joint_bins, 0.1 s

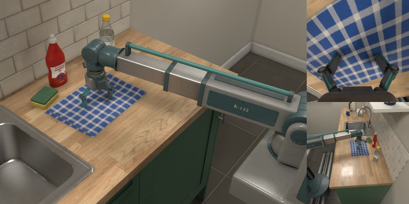R joints -13 92 102 160 0 -92 33, 753 166 173, 0 0 -100, -34 -94 0, 96. Torso joints 625. Base. Camera -102 983 1124, 46 -63 -63, -79 -61 4

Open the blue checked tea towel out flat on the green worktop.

126 132 127 127 128 124 133 228 128 128 128 128
